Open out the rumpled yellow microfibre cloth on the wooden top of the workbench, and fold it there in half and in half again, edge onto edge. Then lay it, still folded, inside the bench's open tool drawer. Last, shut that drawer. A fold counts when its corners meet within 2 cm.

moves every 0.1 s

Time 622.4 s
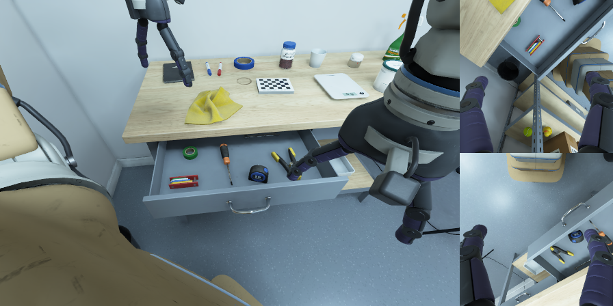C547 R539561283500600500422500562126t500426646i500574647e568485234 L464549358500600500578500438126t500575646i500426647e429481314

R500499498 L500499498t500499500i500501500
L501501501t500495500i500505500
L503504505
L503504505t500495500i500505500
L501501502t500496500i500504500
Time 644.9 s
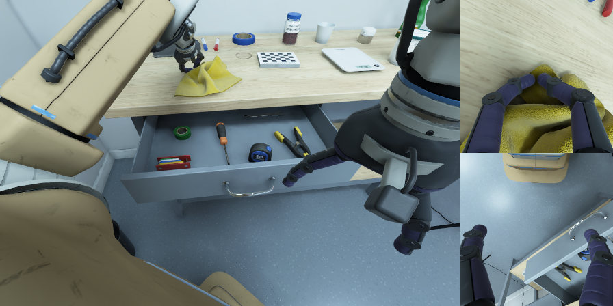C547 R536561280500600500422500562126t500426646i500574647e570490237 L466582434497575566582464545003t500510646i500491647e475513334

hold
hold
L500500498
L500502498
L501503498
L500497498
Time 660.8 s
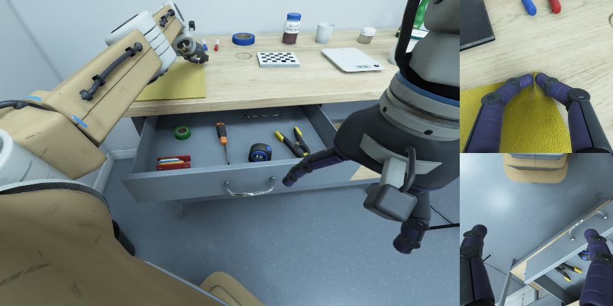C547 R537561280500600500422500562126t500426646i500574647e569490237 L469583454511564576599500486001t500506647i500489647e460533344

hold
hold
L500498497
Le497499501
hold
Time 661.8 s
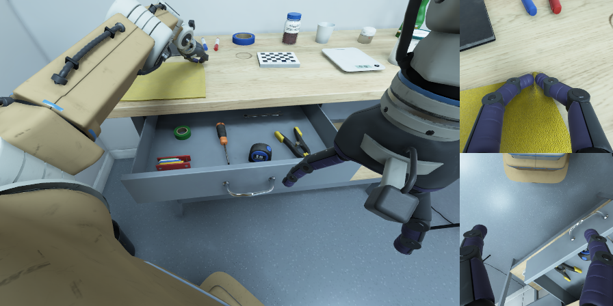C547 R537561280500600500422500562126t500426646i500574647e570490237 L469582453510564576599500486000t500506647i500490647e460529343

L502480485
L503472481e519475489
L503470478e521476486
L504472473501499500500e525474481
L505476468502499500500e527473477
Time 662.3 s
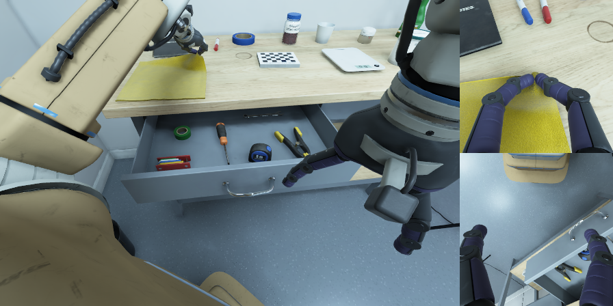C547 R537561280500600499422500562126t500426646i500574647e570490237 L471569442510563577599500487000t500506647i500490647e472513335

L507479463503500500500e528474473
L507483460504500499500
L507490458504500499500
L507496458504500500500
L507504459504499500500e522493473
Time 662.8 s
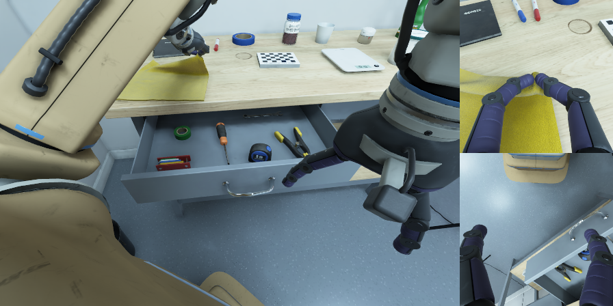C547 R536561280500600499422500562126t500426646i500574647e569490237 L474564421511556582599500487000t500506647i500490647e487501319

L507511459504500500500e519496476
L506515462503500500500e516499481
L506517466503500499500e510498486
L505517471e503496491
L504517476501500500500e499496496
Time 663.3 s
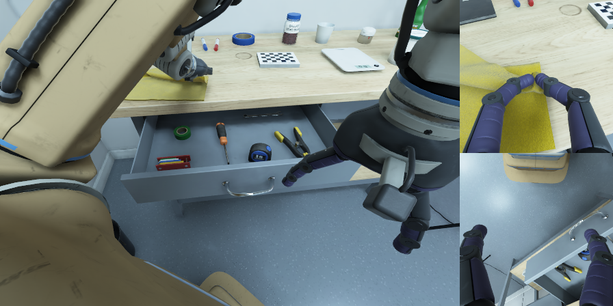C547 R536561280500600499422500562126t500426646i500574647e569490237 L477573403511551585599500487000t500506647i500490647e494498308

L503516480e499498499
L503516482e499500502
L503514485e500502503
L502512487e503505502
L501506492e503505501
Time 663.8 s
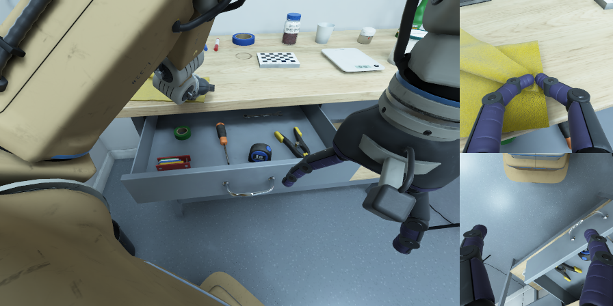C547 R536561280500600500422500562126t500426646i500574647e569490237 L478581396511551585599500487000t500506647i500490647e494498308

Le501503501
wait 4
L500498499
hold
hold
L499491495
L498485490
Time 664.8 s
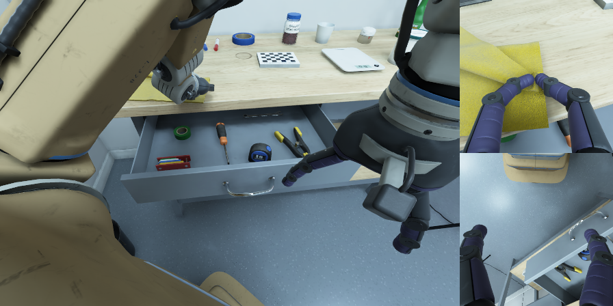C547 R536561280500600500422500562126t500426646i500574647e569490237 L478579394511551585599500487000t500506647i500490647e494497307

L498489487e497491492
L498498487e498496498
L498504491e500501502
L499504495e502505503
L500502497e503504501
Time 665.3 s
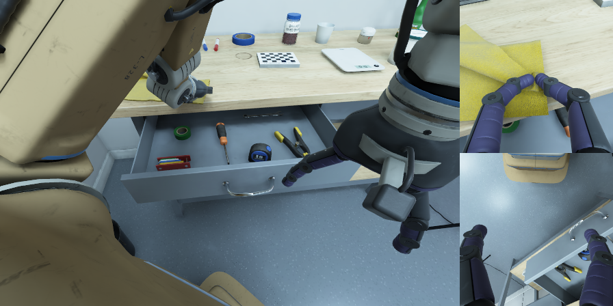C547 R536561280500600500422500562126t500426646i500574647e569490237 L477580390511551585599500487000t500506647i500490647e493495305

Le502503501
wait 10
Lt500478486i500534479
Lt500495494i500515491
Lt500511499i500495499
Lt500514500i500489500
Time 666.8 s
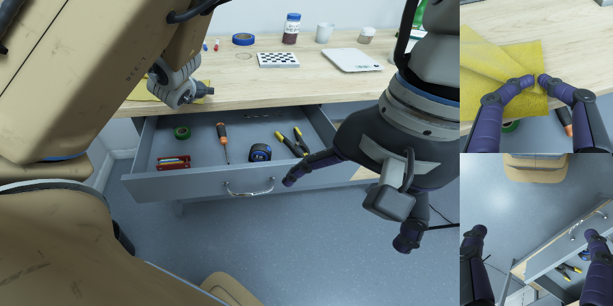C547 R536561280500600500422500562126t500426646i500574647e569490237 L477580390511551585599500487006t500512645i500489645e493496305

Lt500514501i500487501
Lt500507501i500491501
Lt500501500i500497500
hold
L501490496i500501500
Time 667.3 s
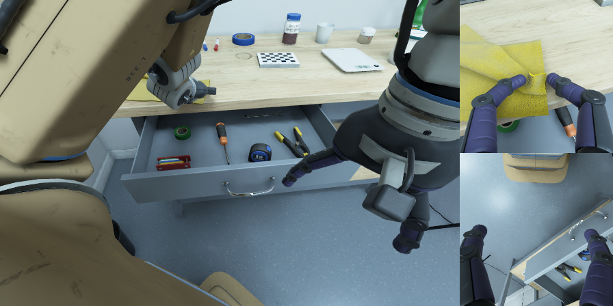C547 R536561280500600500422500562126t500426646i500574647e569490237 L477580390511551585599500487026t500521646i500479646e493496306

L501478492
L492473499498498500500e480476491
L479476511494497500500e469476504
L468481523491496500500e472486514
L463485530489495500500e478497521
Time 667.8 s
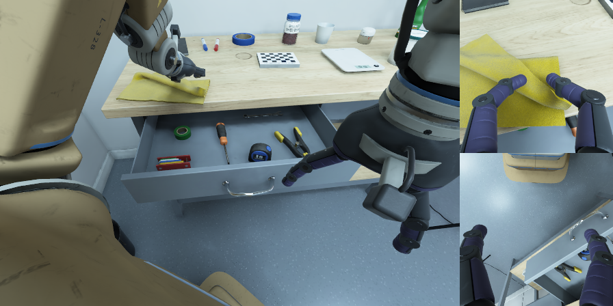C547 R536561280500600500422500562126t500426646i500574647e569490237 L467569396507559580600499492025t500521646i500479647e483486304

L460487533488495500500e481504526
L459487532489495500500e478506528
L459486532489494500500e470505529
L460486532489494500500e465506528
L459487532489494501500e461510530
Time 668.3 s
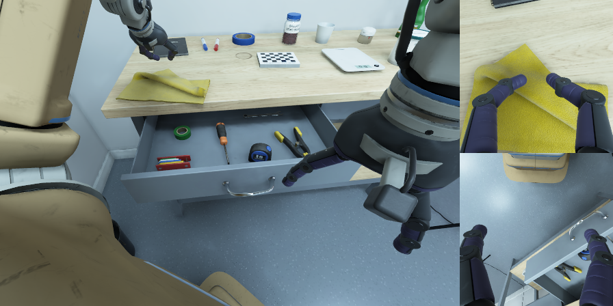C547 R536561280500600500422500562126t500426646i500574647e570490237 L445563414499576566600499503025t500521646i500479647e468487319

L461488530490495501500
L466488527491495500500
L473490522493496500500
L483492513496497501500
L494495504
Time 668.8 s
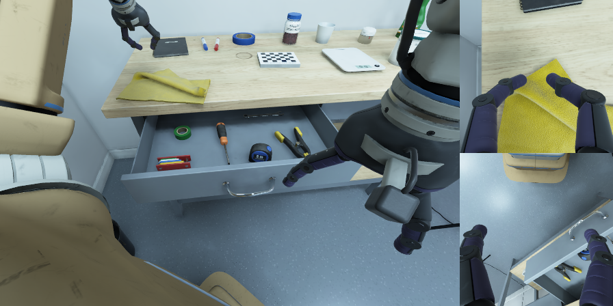C547 R537561280500600500422500562126t500426646i500574647e570490237 L431559426494584554599500510025t500521646i500479647e450495331

L500496499501500500500
hold
Lt500503500i500497500
L503503501499502500500t500504500i500496500
L508508505497505500500t500504500i500496500
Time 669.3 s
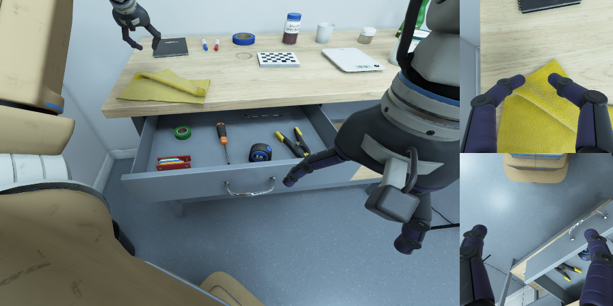C547 R537561280500600500422500562126t500426646i500574647e570490237 L431560427495585553600500508031t500524646i500477647e449496332

L512515508494508500500
L515520510493511500500
L514525510493511499500
L512529508494509499500
L508528504497505499500
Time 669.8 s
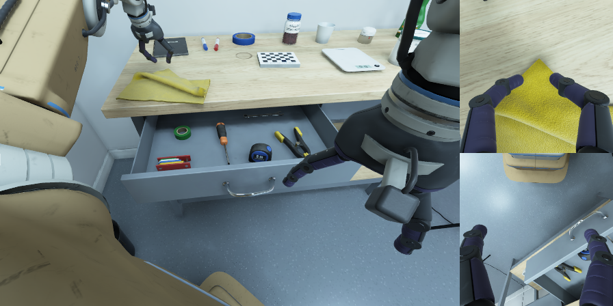C547 R537561280500600500422500562126t500426646i500574647e570490237 L439575432504591542600500491034t500526646i500475647e440514341

L504526501499503499500
L502520499
L501513498500501500500
L501506497
L500501496
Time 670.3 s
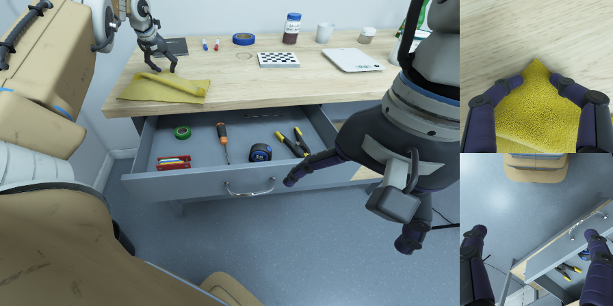C547 R537561280500600500422500562126t500426646i500574647e570490237 L439583433505591541599500489034t500525646i500475646e439521343

hold
hold
Lt500498500i500502500
Lt500496500i500505500
hold
Lt500496500
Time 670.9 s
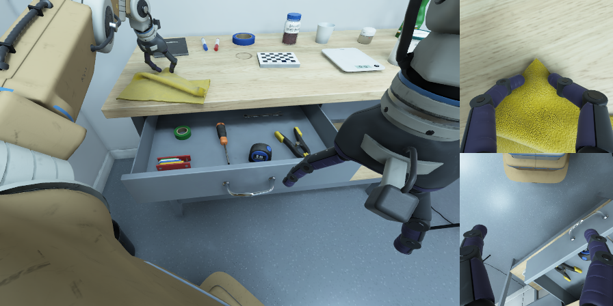C547 R537561280500600500422500562126t500426646i500574647e570490237 L439583433505591541599500488028t500523646i500478646e439521344

L500502497t500496500i500504500
Lt500496500i500504500
L500501496t500496500i500504500
Lt500496500i500504500
Lt500496500i500504500
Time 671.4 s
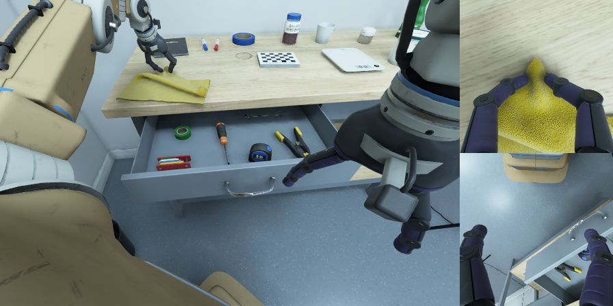C547 R537561280500600500422500562126t500426646i500574647e570490237 L439583433505591541599499488019t500518646i500482646e439521344

Lt500496500
Lt500499500
Lt500489496i500516494
Lt500480490i500529485
Lt500476487i500533480
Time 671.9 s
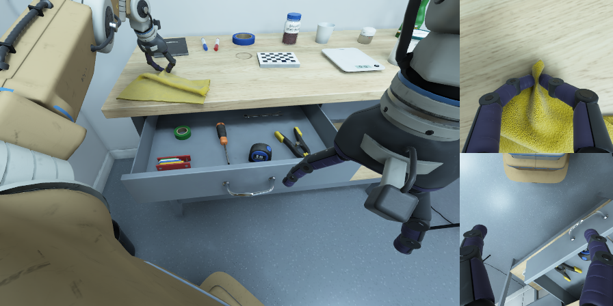C547 R537561280500600500422500562126t500426646i500574647e570490237 L439583433505591541599499488002t500510644i500491644e439521343

Li500530482
L500500497t500479489
L500501497
hold
hold
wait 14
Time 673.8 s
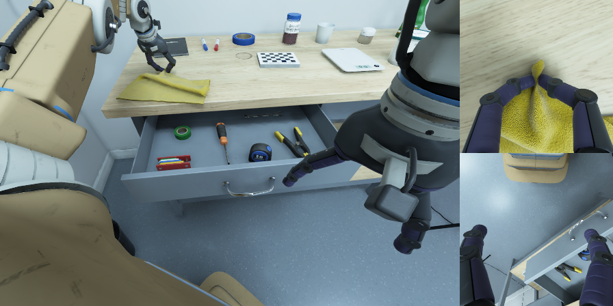C547 R537561280500600500422500562126t500426646i500574647e570490237 L439583433505591541599499488001t500509643i500492643e439522344

L498489491
L495480484501501500500
L493474479504504499500
L491472474506506497500
L489476472508509496500
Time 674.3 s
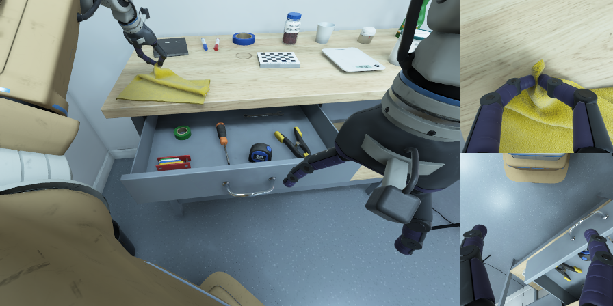C547 R537561280500600499422500562126t500426646i500574647e570490237 L436572424511587547598497481001t500509644i500492644e443505337

L489483474509511495500
L490488476510511494500
L490491478510512495500t500479488e485487490
L491493478510512495500
L491496479510512494500
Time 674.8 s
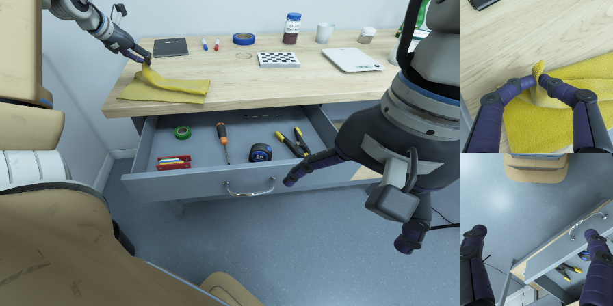C547 R537561280500600499422500562126t500426646i500574647e570490237 L431567413531575559591494460001t500510644i500492643e440495330

L491499479511512494500
L491501479511512494500
L492503480511512494500
L492505481511512494500t500478488e461513496
L491508481511512495500e456516493
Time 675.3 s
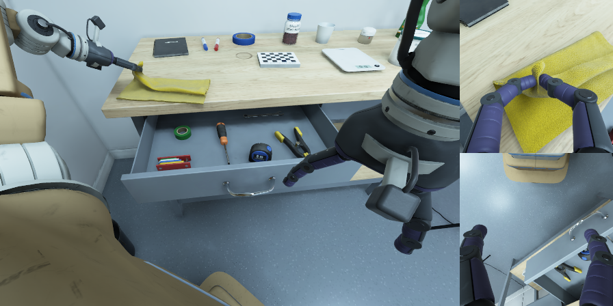C547 R537561280500600500422500562126t500426646i500574647e570490237 L426569403552557564580495440001t500510644i500493643e423497328

L491510479511512495500e454521492
L491513478510511495500e457524492
L491516477508509496500
L492516478506507497500
L492515481504505498500
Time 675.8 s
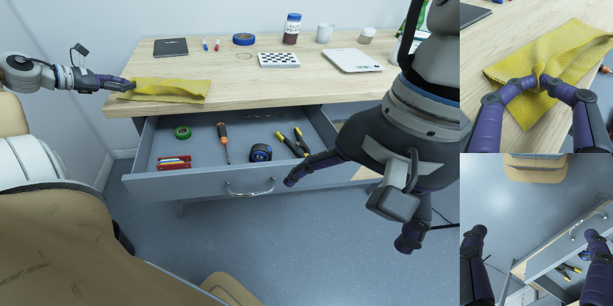C547 R537561280500600500422500562126t500426646i500574647e571490237 L422577392566543562569500427001t500510644i500493643e405508325

L494513484
L495511486
L497506491
hold
hold
hold
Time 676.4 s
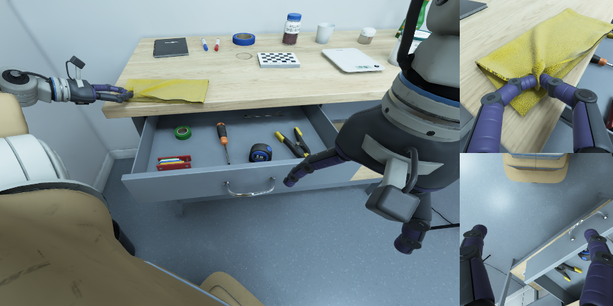C547 R537561280500600500422500562126t500426646i500574647e571490237 L420582388567543561568500426001t500510645i500493643e401513325

Lt500480490i500525486
Lt500494496i500509496
Lt500510500i500489502
Lt500515501i500481503
Lt500515502i500479504
Lt500509501i500485502
Lt500502501i500495501
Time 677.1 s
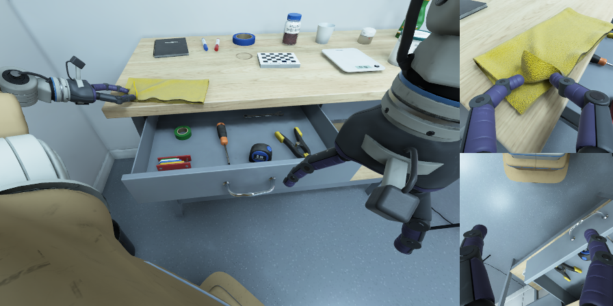C547 R537561280500600500422500562126t500426646i500574647e571490237 L420582388567543561568500426036t500527646i500474647e401513325

hold
L499493497t500499500i500502500
L495482493t500493498i500510498
L496475491499498500500t500490497i500515496e502479488
L502473490496494501500t500501500i500499500e513470491
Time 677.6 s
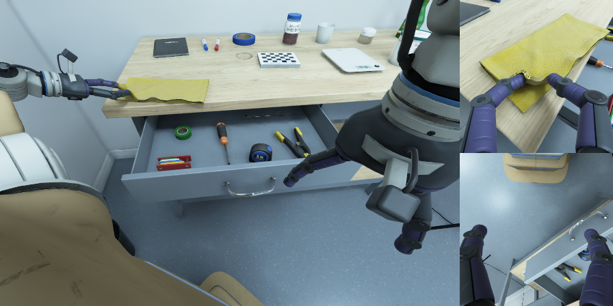C547 R537561280500600499422500562126t500426646i500574647e571490237 L419577386566543561568500427027t500523645i500478646e402507322

L510476491494491503500e528464496
L517481493493488504500
L520485494491487504500i500496501
L520485494491486504500
L520485494491486504500
